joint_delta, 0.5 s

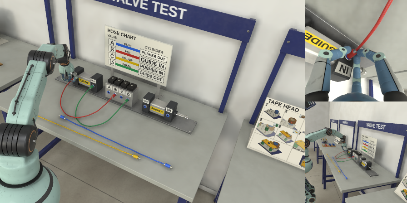R joints -29 58 50 -11 50 -66, 649 348 71, 29 6 -96, -19 98 1, 13, tips 0 -22 146, 7 7 145, -9 8 147. Torso joints 291. Base. Camera -435 -690 1032, 74 30 -60, 45 -89 11

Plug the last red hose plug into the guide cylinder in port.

R500498503500500501506t500492501i502498501m499498500 B500500500
